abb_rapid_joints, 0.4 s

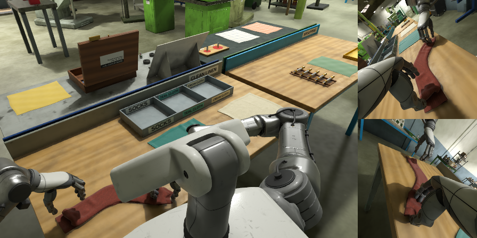R joints 59 62 -62 133 -121 51 -150, 424 -62 20, 7 10 -99, 52 84 12, 45, tips 13 15 134, 25 77 135, 7 75 135, -11 77 132. L joints 28 63 -16 134 88 -78 -9, 491 237 70, 0 0 -100, -34 94 0, 69, tips 12 -8 134, 25 -93 135, 7 -94 136, -11 -94 132. Torso joints 655. Base. Camera -124 123 755, 74 -34 -58, -43 -90 -1
T_ROB_R: MoveAbsJ [58.6,61.8,-62.2,133.1,-121.5,51.0,-149.7], vmax, fine, tool0;
T_ROB_R: g_MoveTo 44.7;
T_ROB_R: Set_thumb [12.8,15.4,134.2];
T_ROB_R: Set_index [24.6,77.3,135.2];
T_ROB_R: Set_middle [6.6,75.3,135.4];
T_ROB_R: Set_ring [-11.1,76.7,131.5];
T_ROB_L: MoveAbsJ [27.7,63.2,-15.6,134.5,88.1,-77.6,-8.9], vmax, fine, tool0;
T_ROB_L: g_MoveTo 68.9;
T_ROB_L: Set_thumb [11.7,-8.2,133.7];
T_ROB_L: Set_index [24.9,-93.2,135.2];
T_ROB_L: Set_middle [6.6,-93.5,135.6];
T_ROB_L: Set_ring [-11.4,-93.9,131.6];
Set_torso [655.2];
Set_base [0.0,0.0,0.0];

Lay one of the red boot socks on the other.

T_ROB_R: MoveAbsJ [56.5,61.1,-61.5,132.8,-125.0,48.0,-149.1], vmax, fine, tool0;
T_ROB_R: g_MoveTo 23.7;
T_ROB_R: Set_thumb [14.1,22.4,134.0];
T_ROB_R: Set_index [24.6,70.8,135.2];
T_ROB_R: Set_middle [6.6,67.2,135.4];
T_ROB_R: Set_ring [-11.1,68.0,131.5];
T_ROB_L: MoveAbsJ [27.8,63.2,-15.6,134.4,88.2,-77.6,-8.9], vmax, fine, tool0;
T_ROB_L: g_MoveTo 68.7;
T_ROB_L: Set_thumb [11.6,-8.4,133.8];
T_ROB_L: Set_index [25.3,-93.4,136.0];
T_ROB_L: Set_middle [6.6,-93.8,135.6];
T_ROB_L: Set_ring [-11.4,-93.2,131.7];
Set_base [0.1,0.2,0.0];
